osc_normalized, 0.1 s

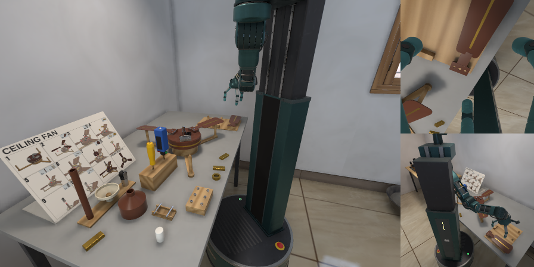R -170 -478 908, 6 -4 -100, -66 75 -7, 123, tips 0 -70 153, 60 35 152, -61 35 153. Base. Camera 557 651 1249, -34 -85 -41, -92 38 -3

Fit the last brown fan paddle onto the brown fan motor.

[-0.049, -0.002, -0.016, -0.018, -0.004, 0.013, -0.67, 0.000, 0.000, 0.000, 0.000, 0.000, 0.000, 0.000, 0.000, 0.000, 0.000, 0.000, 0.000]
